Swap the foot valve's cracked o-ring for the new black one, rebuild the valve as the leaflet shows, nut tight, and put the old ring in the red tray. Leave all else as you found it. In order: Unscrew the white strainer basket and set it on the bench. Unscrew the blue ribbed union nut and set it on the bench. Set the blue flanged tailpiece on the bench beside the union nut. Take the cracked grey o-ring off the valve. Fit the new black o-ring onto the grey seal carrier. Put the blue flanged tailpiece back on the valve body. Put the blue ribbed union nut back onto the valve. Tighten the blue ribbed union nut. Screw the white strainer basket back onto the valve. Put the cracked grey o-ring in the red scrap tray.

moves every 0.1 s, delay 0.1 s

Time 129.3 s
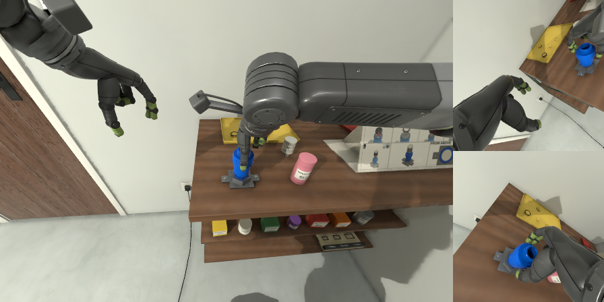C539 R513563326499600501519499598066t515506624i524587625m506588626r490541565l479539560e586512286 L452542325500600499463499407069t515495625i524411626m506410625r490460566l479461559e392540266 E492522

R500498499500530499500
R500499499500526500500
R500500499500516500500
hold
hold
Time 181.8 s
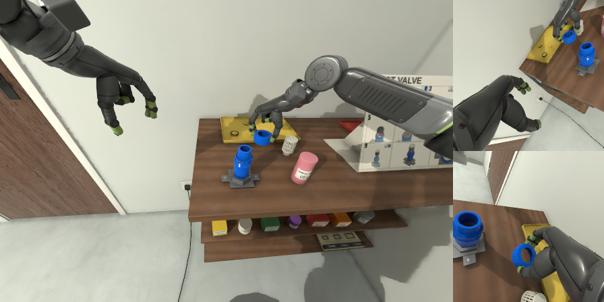C539 R532567354499600500424499565047t516515624i524578625m506576625r490543556l478542551e605533285 L452541325500600499462499407069t515495625i524411626m506410625r490460566l479461559e392540266 E492522

R501526503500511500500
R501524503500510500500
R501520501500509500500
R501511499
hold
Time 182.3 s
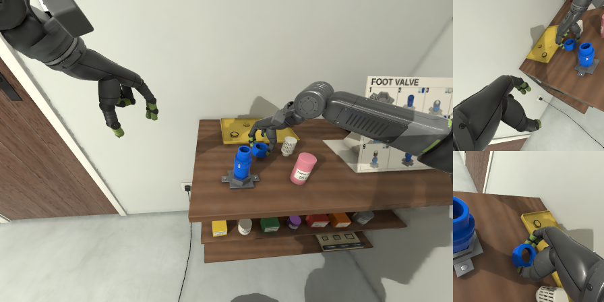C539 R532579356499600500436499577047t516515624i524578625m506576625r490543556l478542551e606536285 L452542325500600499463499407069t515495625i524411626m506410625r490460566l479461559e392540266 E492522

R500499499
hold
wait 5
R499499499
R499500498
hold
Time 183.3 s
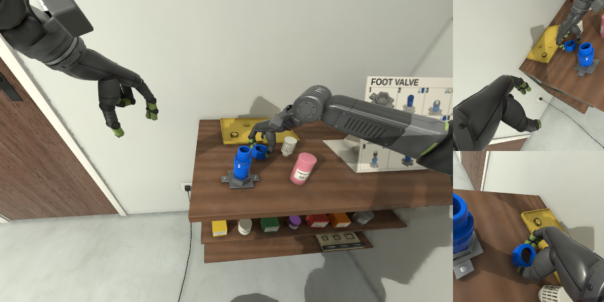C539 R532579356499600500437499577047t516515624i524578625m506576625r490543556l478542551e606536285 L452542325500600499463499407069t515495625i524411626m506410625r490460566l479461559e392540267 E492522

R500500499
R500500499500501500500
R499501499
R499501499
R500501499
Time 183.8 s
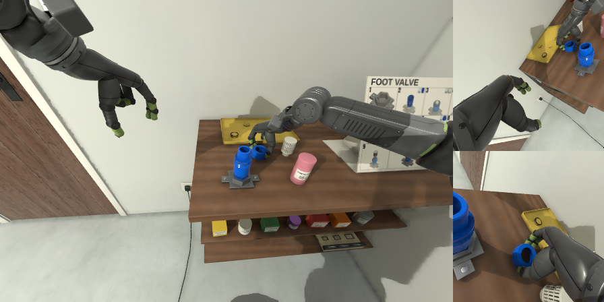C539 R532580356499600500437499578047t516515624i524578625m506576625r490543556l478542551e606536286 L452542325500600499463499407069t515495625i524411626m506410625r490460566l479461559e392540267 E492522

R500501499
R500501498
R500501498
R500501499
R499501499
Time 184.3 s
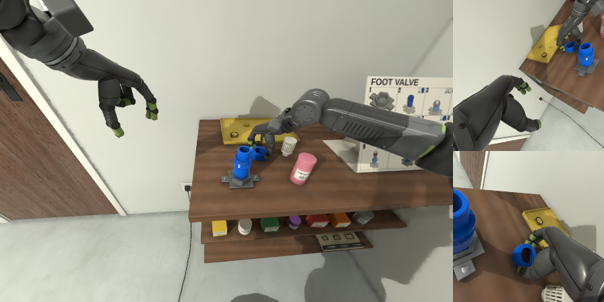C539 R532582355499600500437499578047t516515624i524578625m506576625r490543556l478542551e606537286 L452542325500600499463499407069t515495625i524411626m506410625r490460566l479461559e392540267 E492522

R499501500
R499501499
R500502499
R500503499
R500499499
hold
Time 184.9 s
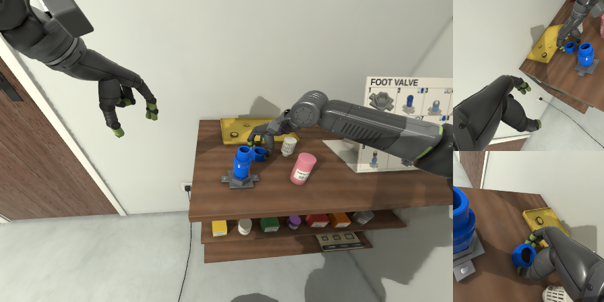C539 R532582356499600500437499578047t516514624i524578625m506576625r490543556l478542551e606537286 L452542325500600499463499407069t515495625i524411626m506410625r490460566l479461559e392541267 E492522

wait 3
R500499499
Rt501511499i499494500m500495499
Rt501500500i500499500m500499500
Rt500499500i500501500m500501500
Rt500499500i500502500m500502500
Rt500499500i500502500m500502500
Rt500498500i500503500m500503500
Rt499492500i500508500m500509500r500498503l501498502
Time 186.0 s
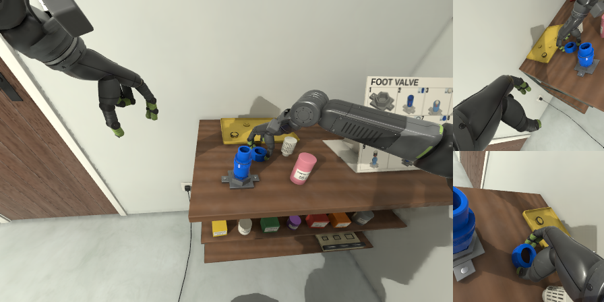C539 R532582356499600500437499578053t516511625i524581625m506579625r490543556l478542551e606537286 L452542325500600499463499407069t515495625i524411626m506410625r490460566l479461559e392540267 E492522

Rt499494500i500506500r501497504l500499503
Rt499496500r500500505l500498506
Ri500501500r500499506
Rt500501500r500500506l500499504
Rl500499503
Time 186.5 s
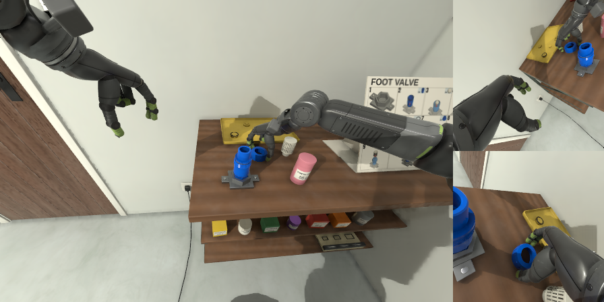C539 R532582356499600500437499578066t515506625i524587625m506587625r490540564l478540557e606537286 L452542325500600499463499407069t515495625i524411626m506410625r490460566l479461559e392540267 E492522

Rr500500502
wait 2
R500492499
R500484499
R500478499
R500476498
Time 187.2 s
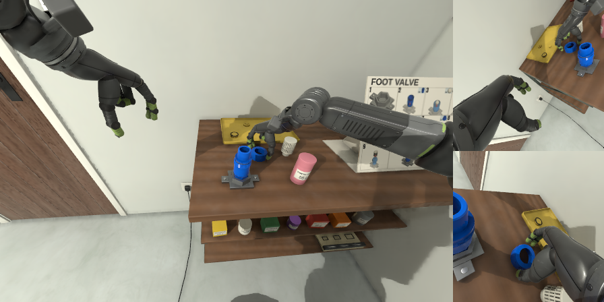C539 R532578356499600500437499578066t515506625i524587625m506587625r490540566l478539559e605535286 L452542325500600499463499407069t515495625i524411626m506410625r490460566l479461559e392540266 E492522

R500474497500499500500
R500473496500498499500
R498470493500496499500
R495467489500493500500t500502500i500499500m500499500e495487499
R491467484500491500500t500504500i500498500m500498500
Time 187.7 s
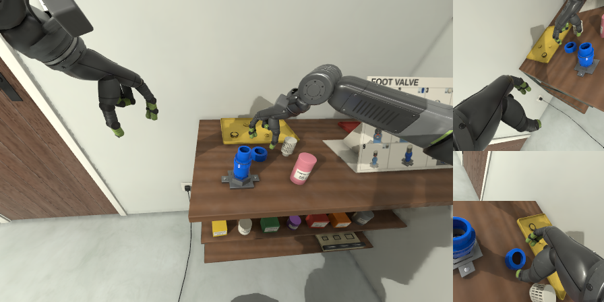C539 R532565354500600500434499575066t515506625i524587625m506587625r490540566l478539559e604531285 L452542325500600499463499407069t515495625i524411626m506410625r490460566l479461559e392540266 E492522

R488467481500489500500t500501500
R487473479500488500500t500503500i500498500m500498500
R487477479500487500500t500509500i500495500m500495500r500500498l501500498
R486483476500487500500t500502500i500499500m500499500r500500501l500500501
R484488473500487500500t500508500i500495500m500495500r500500499l500500499
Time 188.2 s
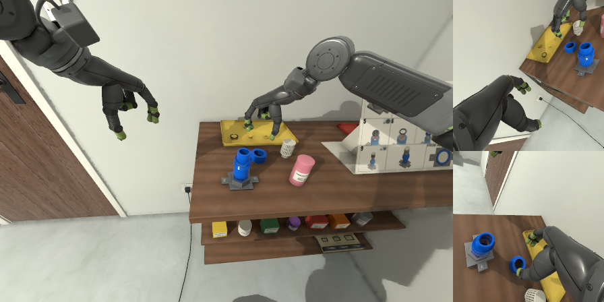C538 R526553346499600500421499561055t515513625i524583625m506583625r490540565l479539558e603528285 L452544326500600499463499407069t515495625i524411626m506410625r490460566l479461559e392542267 E492522

R481491469500486500500t500497500i499500500m499500500r500500501l500500501e498496500
R479493468500486500500t500499500i499500500m499500500l500500501 Le501503503
R480495469499487500500i500501500m500501500e496497501
R483499475499489500500t500500499i501500500m501500500
R487495484500492501500t500505500i500497500m501497500r500500499l500500499
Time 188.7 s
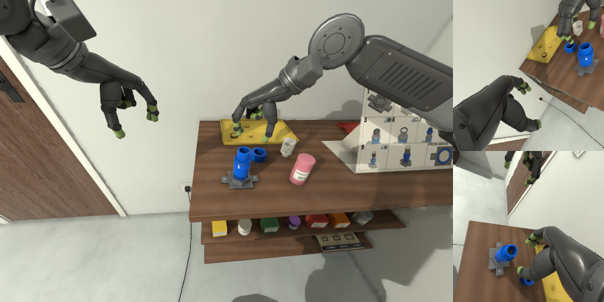C539 R517549330500600500409500541054t515513625i523582625m506582625r490540566l479539560e602525284 L452542325500600499463499407069t515495625i524411626m506410625r490460566l479461559e392540266 E492522

R493499489t500501500i500498500m500498500r500500501l501500500
R497507495500498500500t500504500i500498500m500498500r500499500
R499513498t500499500r500500501
R500512500t500499500
hold
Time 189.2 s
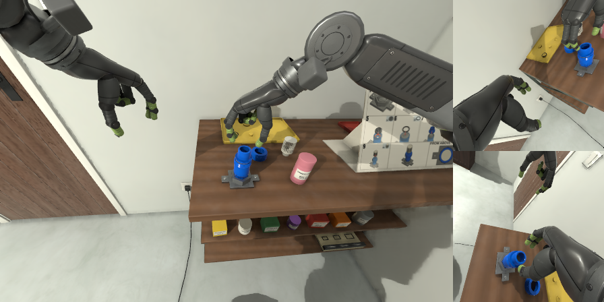C539 R514552327499600500406499535049t515516624i524580625m506580625r490540566l479539560e602527285 L452542325500600499463499407069t515495625i524411626m506410625r490460566l479461559e392540267 E492522

Rl499500500
hold
hold
R500502498i500499500m500499500
R500506498m499500500
